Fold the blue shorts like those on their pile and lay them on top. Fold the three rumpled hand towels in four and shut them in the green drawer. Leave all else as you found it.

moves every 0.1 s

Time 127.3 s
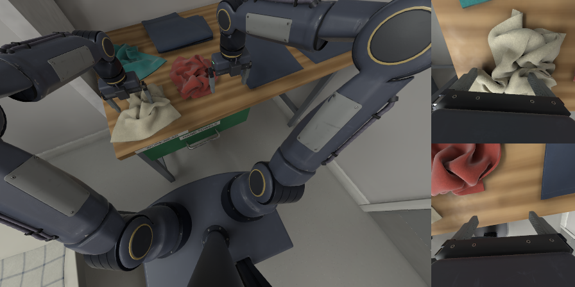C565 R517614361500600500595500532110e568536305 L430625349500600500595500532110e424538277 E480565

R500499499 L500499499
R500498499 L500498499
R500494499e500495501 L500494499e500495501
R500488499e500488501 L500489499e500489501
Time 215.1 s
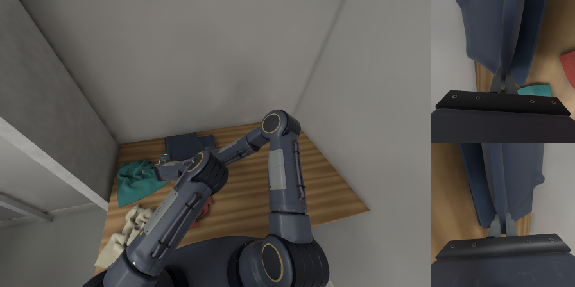C548 R496686394485571569485429569010e553584341 L443686383486571569515571431008e498592308 E488548

R500508496 L500508496
hold
L500500499
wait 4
R499500500
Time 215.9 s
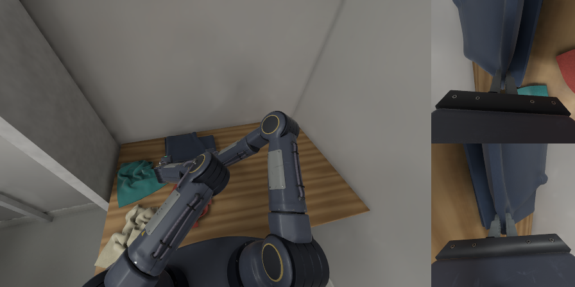C548 R496688393485571569485429569010e553586342 L443688382486571569515571431008e499594308 E488548

hold
R499500500
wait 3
R500499500500500500504
R500498500500500500514 L499499500500500500510
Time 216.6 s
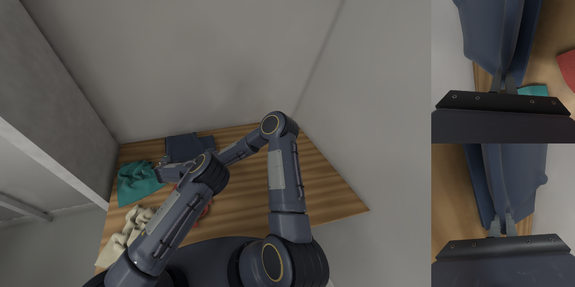C548 R496688394485571569485429569010e553586342 L443688382486571569515571431008e499594308 E488548

R500498500500500500508 L499498500
R499498500500500500520 L499498500500500500522
R499497500 L500497500
R500496498501500500517 L500496499500500500506
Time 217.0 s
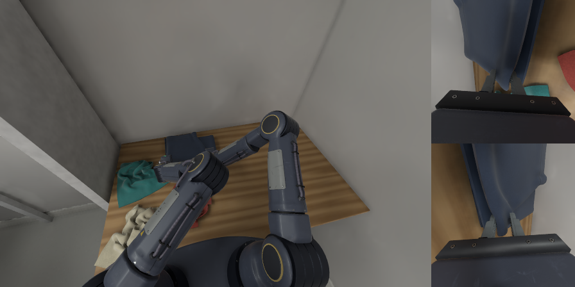C548 R496687394485571569485429569028e553585341 L443687383486571569515570430030e499593308 E488548

R501494494500500500500 L501494494
R502492489498500499500 L502493488499500500500
R503491484 L503492484498500500500
R503493481498500499504 L504492481498500499504
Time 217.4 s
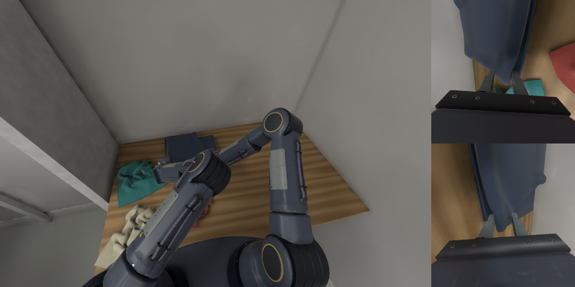C548 R497684389486572568485431570040e554582340 L444684378486572568515569429040e500589306 E488548

R504493480498500500500 L504492480498500499500e505488491
R504491479496501500503 L504492479496500499500e502484491
R507488480492503499500 L503489480492498497500e484465494
R508486481488504499500 L502486481488496495505e460445496
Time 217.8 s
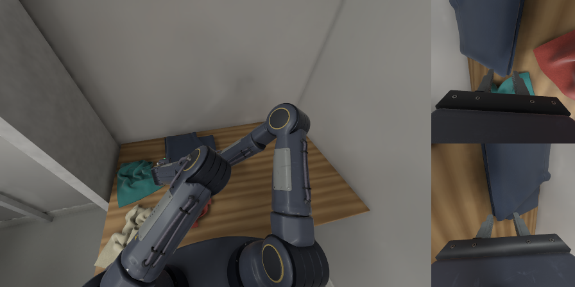C548 R499680381488578562486437576043e555576337 L445681370487578561518562424045e499581302 E488548

R510484483486504499500 L500485483487495494500e440438497
R512484484486504499500 L499487482486495494500e414437497
R512484488488504500504 L498490487489496496500e393449498
R510488492492503500500 L497490494494498497500e389470497
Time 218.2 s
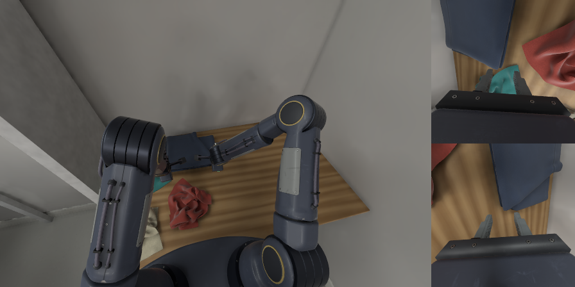C548 R505674376491588548491452587047e557565330 L445676364489588546527547416045e467557301 E488548

R509490495493502500500 L496485497495498498500
R508491494494502499500 L496484496495498498505
R509491495494502499500 L498487493495499498504
R513488495492502500500 L499488491493498497500
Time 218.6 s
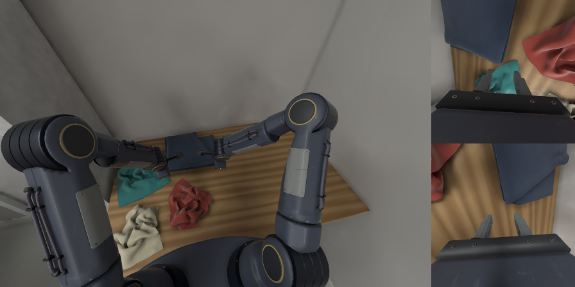C548 R508671374493591541493459591047e561561326 L444671363490591540530541414045e436552297 E488548

R520483496489504500503 L496483491490496496505
R520481496489504500500 L494481492489496495500
R515484497491502500500 L496485494491498496500
R509490498494501500500 L498491496495499497500
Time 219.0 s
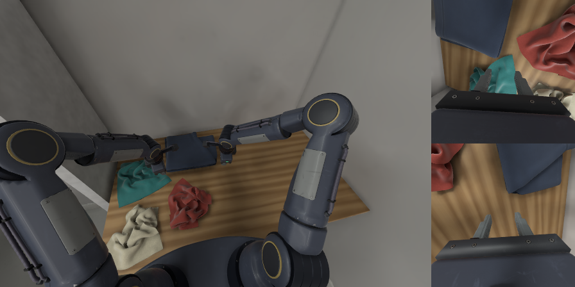C548 R515664373494596527497473596050e569559322 L442664360494596526536527411050e423552293 E488548

L499496498
hold
hold
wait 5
L500500500
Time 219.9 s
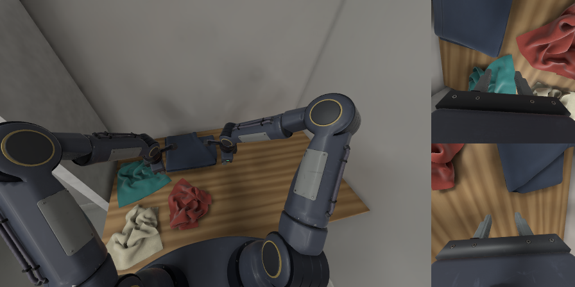C548 R516663372494597525498474597050e570559322 L441663360495597526536526410050e422552292 E488548

hold
R500499499
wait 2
R496499498500501500500 L498499497500498499500
R490499498500503501503 L494499494500495498503
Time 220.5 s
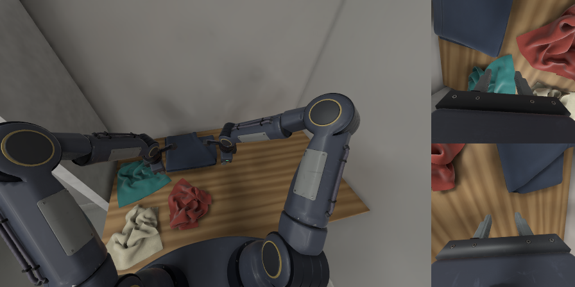C548 R515663372494597525498474597050e570559322 L441664360495597525537526411050e422552292 E488548

R481500496499505503500 L488500491501490497500
R473500495498507504500 L483501488501487496500
R469500495497508505500 L481501487501485495500
R468500495497508505495 L480502487501484494494
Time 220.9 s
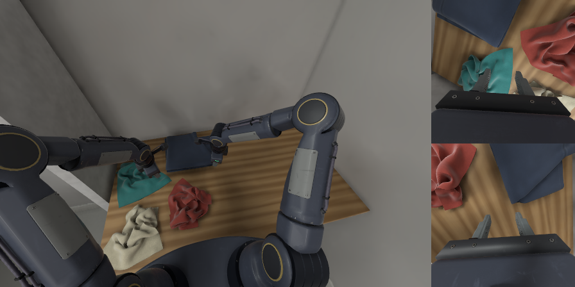C548 R504663371491597523510478597053e564561325 L434664355496597526556523421053e420551289 E488548

R470501495498508505500e485508510 L481503487501484494500
R470502494498509505493 L481503487501484494493
R471503495497509505500 L482503487501484495500
R472503495497508505500 L482503488501484495500
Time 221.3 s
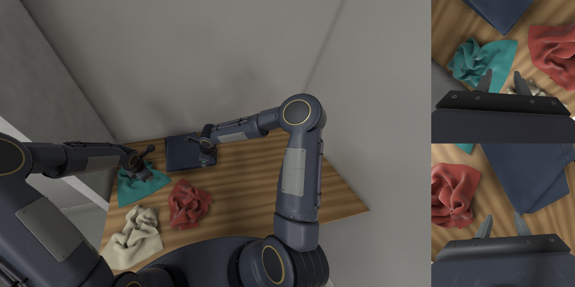C548 R491665369487597521524483596046e558563329 L426666350498596526575519437046e416550285 E488548

R472503495498508505500 L483504489502484495500
R472503495498508505500 L483505489502484494500
R472504495497508505500 L483505488501484494500
R473504495497508505503 L483505489501484494500
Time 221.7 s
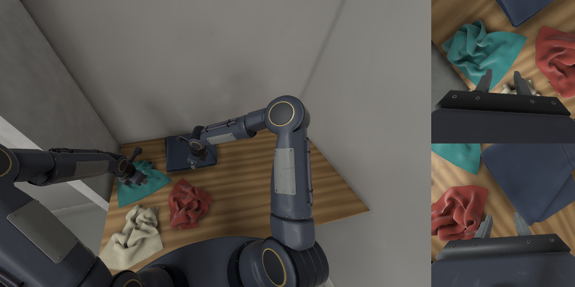C548 R479667368483597519536489593046e550566331 L418668346500596528589513456046e413550282 E488548

R474504495498508506500 L484506490501484495503
R475505495498508505497 L486506490501485495497
R475505495498508505500 L486507490501484494500
R476505495498508505493 L485507491501484494496
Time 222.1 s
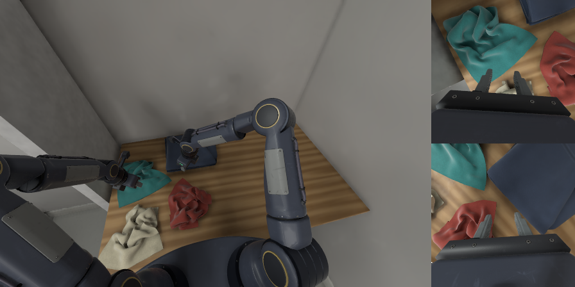C548 R468669366478596518547494588048e543569333 L412671342501595530597506478046e410550280 E488548

R476505496498509505500e486510504 L485508491501484495506
R476506495498508505500e484511504 L485508491501484496500
R474510495499508504500 L483511490501484497500
R472515495500509502500 L481515489502484499500
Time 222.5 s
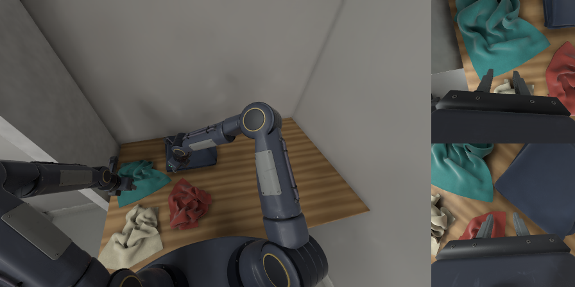C548 R457673365475595519558499581042e535572334 L405675339499595531600500501042e407552279 E488548

R469522494501509501500 L479520489502484500500
R470526495501509502500 L480523490501483501500
R472530495501509502500 L481525490501483501500
R474533495501509501500 L482528491501484501500
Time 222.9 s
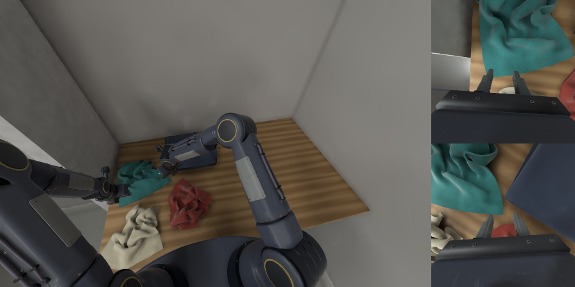C548 R445684363476594523568500573042e519579333 L396686335491594532597500525042e409556287 E488548

R478529496501507501500 L485525492501486500500
R483523496501506501500 L489520494501489500500
R491513498 L494511496501493501500
hold
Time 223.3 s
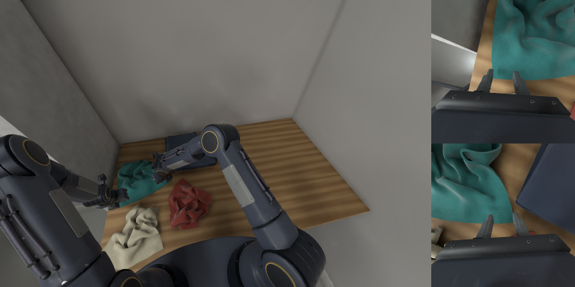C548 R439693362477594525573499568042e509586331 L392693333487594532592500538042e409562294 E488548

L501500499
hold
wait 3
R502499499 L502498500
hold
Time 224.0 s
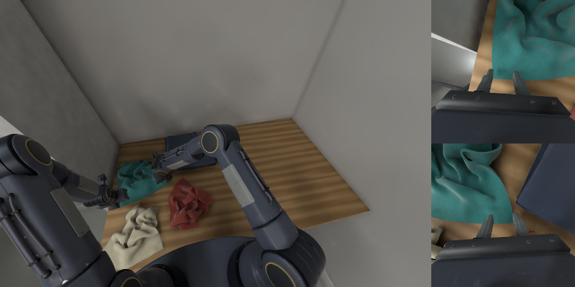C548 R438693362477594525573500568042e508586331 L392693333486594531592500539042e409562295 E488548

hold
hold
R501501499 L501501499
R500504500 L502504500
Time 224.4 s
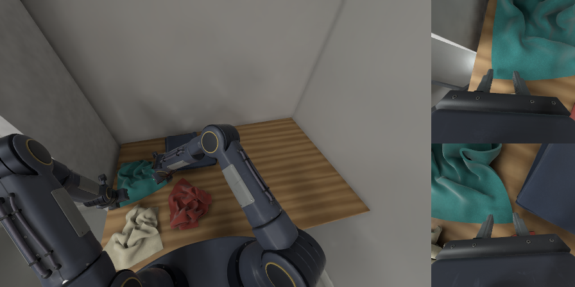C548 R438694362477594525573500568042e508586331 L392694333486594531592500539042e409563295 E488548

R500507500 L502507500
R500509500 L503509501
R500510500 L503510500
R499510500e497512503 L503510501
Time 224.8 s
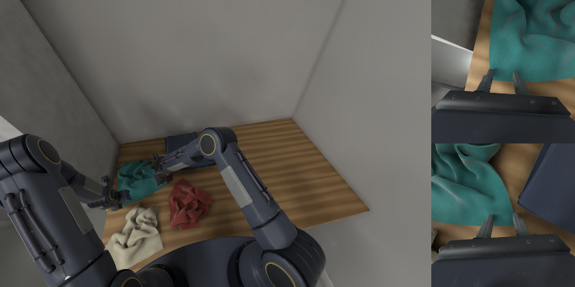C548 R438697362477594525573500568042e507589331 L393697334486594531592500539042e410566298 E488548

R500508500e498510503 L502508500
R500506500e498508502 L502505500
R501504500e499505501 L502504499
Re498504500
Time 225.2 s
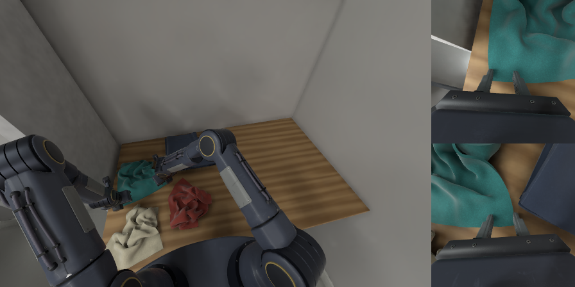C548 R437699363477594526573500568042e506591332 L392699334486594532592500539042e409568300 E488548

hold
hold
R500504498500501500490 L503503500500500500490
R499504498500501500490 L504504500500500500490
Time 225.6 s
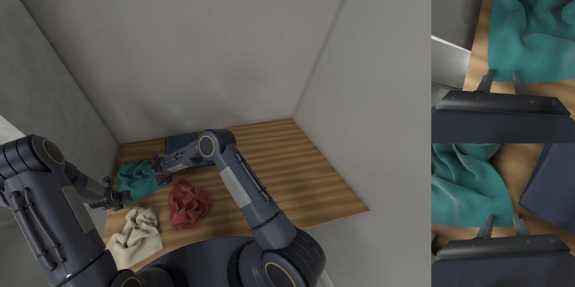C548 R437699363477594526574500568042e506591332 L393699335486594532592500539041e409568300 E488548

R499504497500500500490 L505504500499500500490
R499504496500499499490 L505504499499500500490
R499504496500500499490 L505504499499500500490
R499504495500500500490 L504504499499500500490
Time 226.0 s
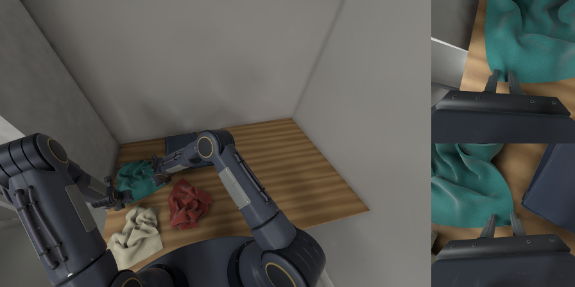C548 R436699362477594526574500567032e505591331 L394699335486594532592500539017e411568301 E488548

R499504495500500500490 L504504499499500500490
R499504496500500499490 L504504499499500500492
R499504496500500499490 L504504500
R499504496500500500492 L504504499500500500495
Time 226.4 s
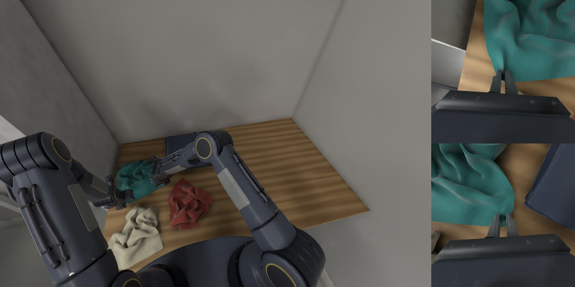C548 R434699361477594526574499568009e504591330 L395699336486594532592501539004e412568302 E488548

R499504496500500500494 L505504500
L504504499
R500505497 L504504499499500499500
hold
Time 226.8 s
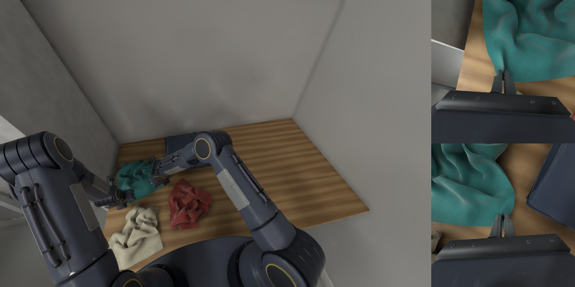C548 R434699361477593527574499567005e503591330 L396699336486594532592500539004e413568303 E488548

hold
hold
hold
R501499498 L502498499
R501492498 L501492499
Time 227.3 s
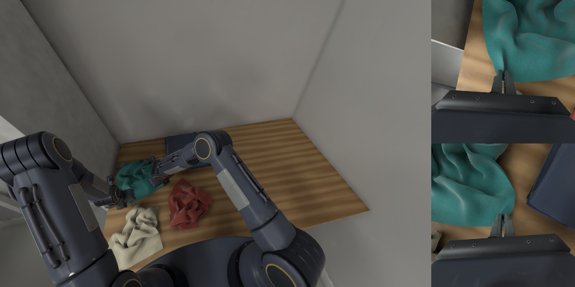C548 R434699361477594526574499567005e503590330 L396699336486594532592500539004e413567302 E488548

R500482499499501500500 L500482500500499500500
R500474500e510488502 L500474501500498500500
R501471501500502500500 L500471502500498500500
R501471502 L499471503500498500500
